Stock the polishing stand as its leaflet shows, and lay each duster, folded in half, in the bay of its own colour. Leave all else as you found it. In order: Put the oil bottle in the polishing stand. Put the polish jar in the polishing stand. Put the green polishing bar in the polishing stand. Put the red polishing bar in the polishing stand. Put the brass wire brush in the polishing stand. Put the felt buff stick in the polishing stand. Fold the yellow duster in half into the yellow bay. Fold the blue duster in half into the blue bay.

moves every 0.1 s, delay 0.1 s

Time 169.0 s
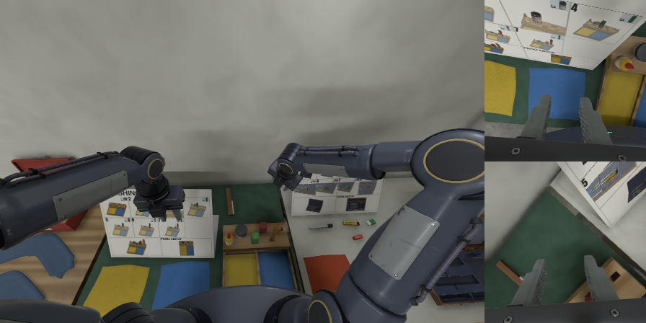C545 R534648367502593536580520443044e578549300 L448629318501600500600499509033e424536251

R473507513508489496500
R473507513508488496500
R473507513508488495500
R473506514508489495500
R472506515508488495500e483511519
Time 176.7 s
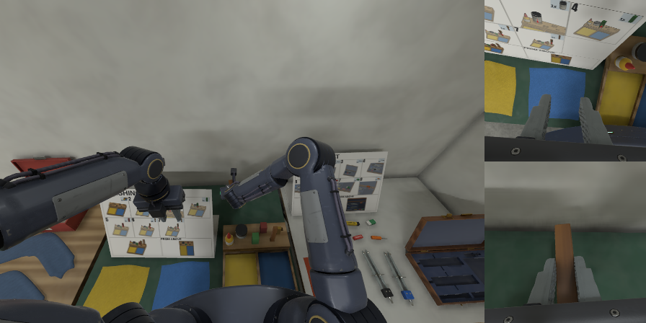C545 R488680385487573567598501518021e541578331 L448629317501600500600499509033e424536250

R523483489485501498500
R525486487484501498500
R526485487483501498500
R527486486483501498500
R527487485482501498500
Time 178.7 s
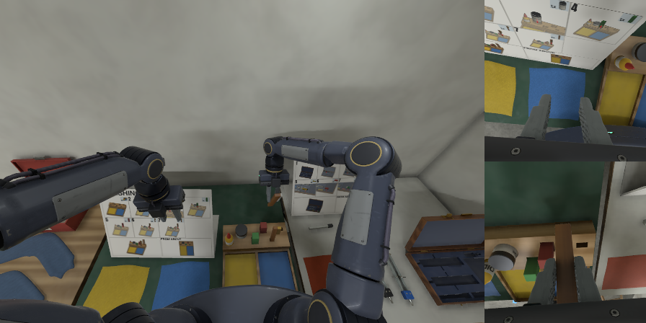C545 R532664356502591458600502508021e574575326 L448629317501600500600499509033e424536250

R517499482485501498500
R517506472484501498500
R515516465484501499500e512517504
R509525472490501499500e509519505
R503527485
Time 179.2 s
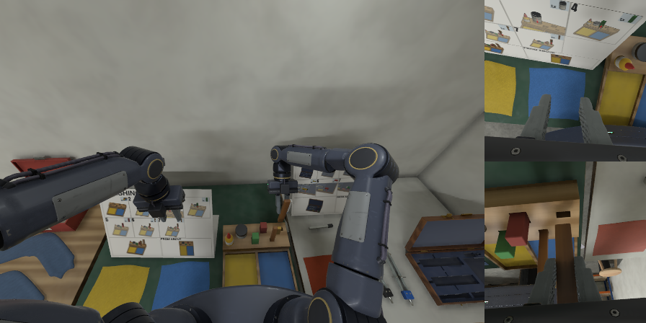C545 R541669342503575434600500506021e579584329 L448629317501600500600499509033e424536250

R500518494
hold
hold
hold
hold
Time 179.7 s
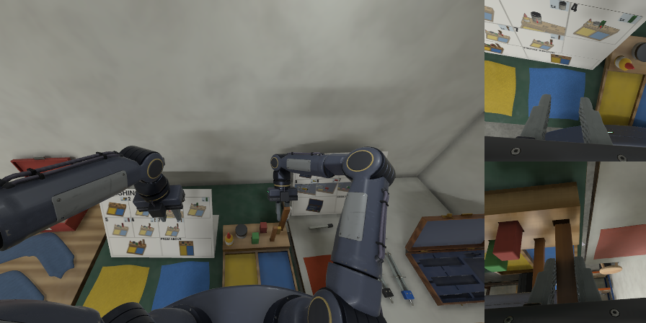C545 R541674341504575434600500506021e579586330 L448629317501600500600499509033e424536250

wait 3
R498502498
R497503498
R498502498
hold
R500500499
hold
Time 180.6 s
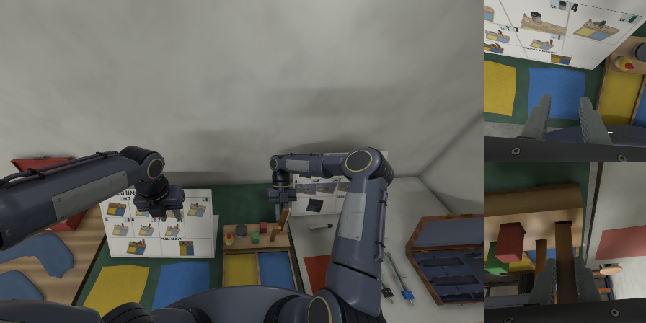C545 R540675341504575434600500506021e578586330 L448629317501600500600499509033e424536250

hold
R500500499
R501502499
R501504500
R500504500
R500505499
R500506500
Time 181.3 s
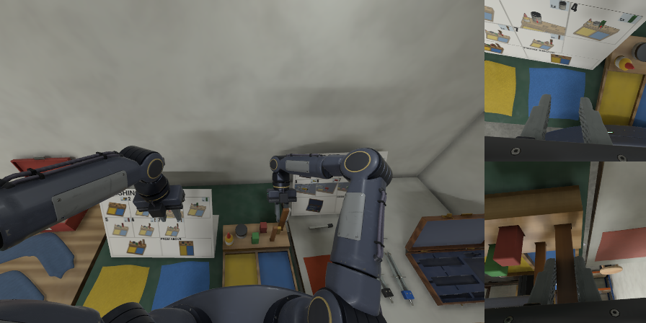C545 R540677341504574433600500506021e578588331 L448629317501600500600499509033e424536250

R500505500
R500505500
R501505500
R501506500
R500505500
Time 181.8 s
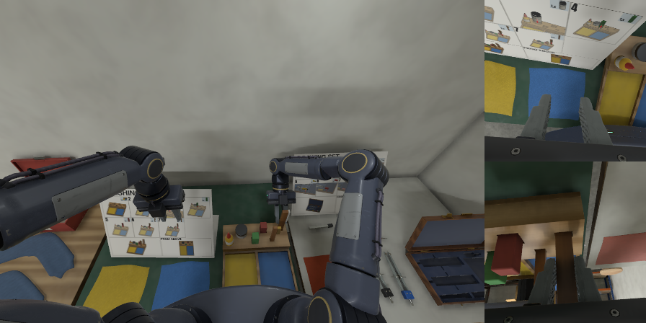C545 R541680341504574433600500506021e578590332 L448629318501600500600499509033e424536250

R500505500
R500505500
R500505500
R500505500
R500506500
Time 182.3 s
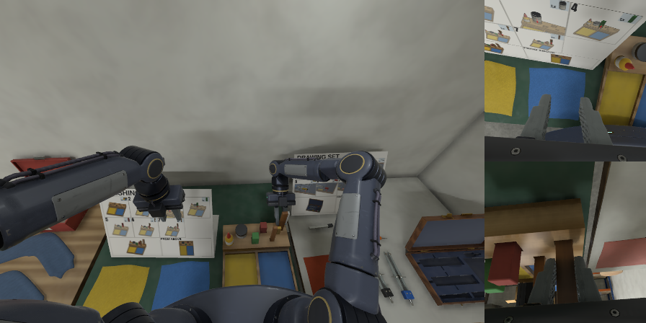C545 R541683341504574433600500506021e578592333 L448629318501600500600499509033e424536250

R500506500
R499505500
R499504500
R500499499500500500500
hold
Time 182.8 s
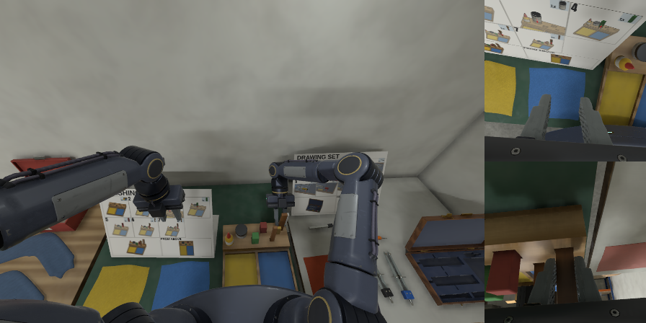C545 R541686341504574433600500506021e577594333 L448629318501600500600499509033e424536250

R500499500
hold
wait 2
R499499500501500500515
R499498500501500500512
hold
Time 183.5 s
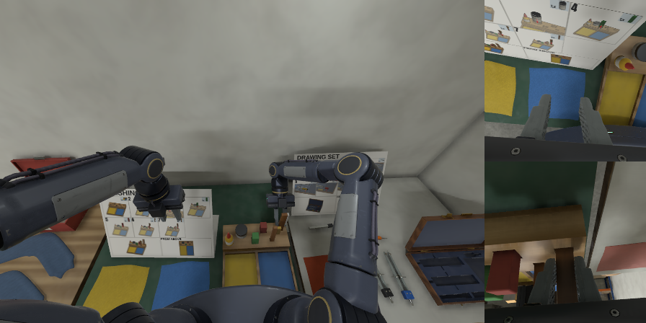C545 R541685341504574433600500506021e577594333 L448629318501600500600499509033e424536250

hold
hold
hold
hold
hold
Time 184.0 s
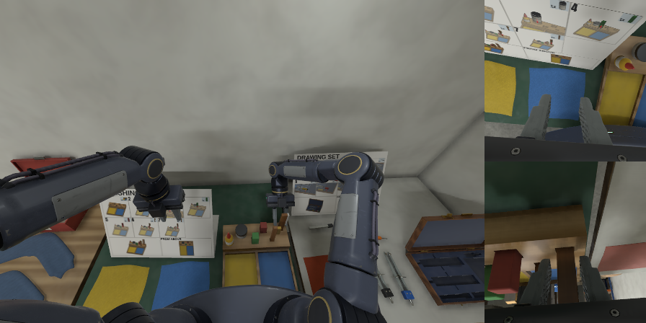C545 R540685341504575433600500506033e577593333 L448629317501600500600499509033e424536250

hold
R501499498
hold
R500499499
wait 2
R499491507
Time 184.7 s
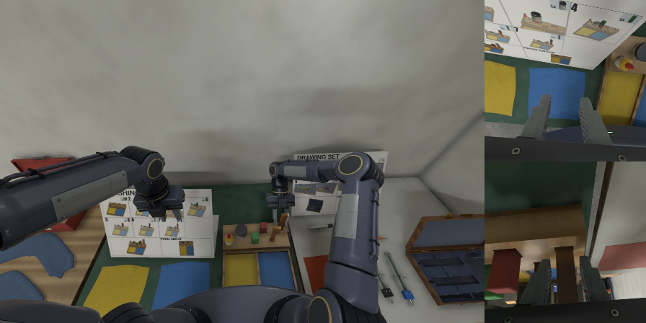C545 R540685341504575433600500506033e578593333 L448629317501600500600499509033e424536250

R498481517
R498476522
R498476520
R499478518
R499477518
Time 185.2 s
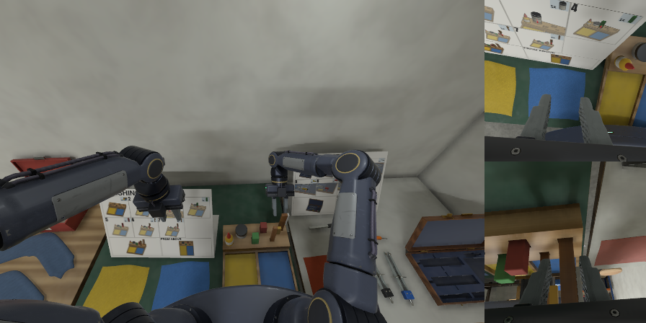C545 R540676349504575433600500506033e575591333 L448629317501600500600499509033e424536250

R499474516505499500500
R498471514512499501500
R497468513516499501500
R497468513516500501500
R496468513516500501500
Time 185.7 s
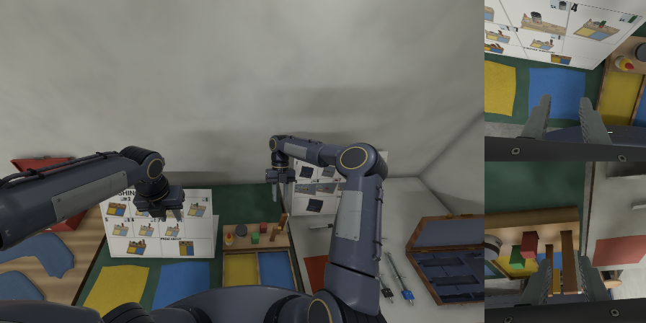C545 R539662358503583445600500507033e574581330 L448629317501600500600499509033e424536250

R495468514516499501500
R495468512517499501500
R496469510517500501500
R496470508516500501500
R495469507516499501500
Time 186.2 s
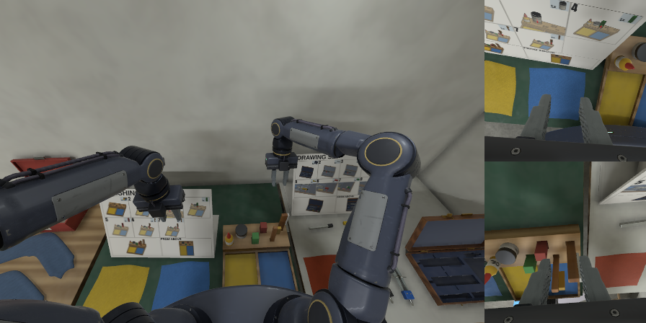C545 R536645365502596473600500508033e576566319 L448629317501600500600499509033e424536250

R496470506516499501500
R496470507517500501500
R497479504512500501500
R498490501
hold
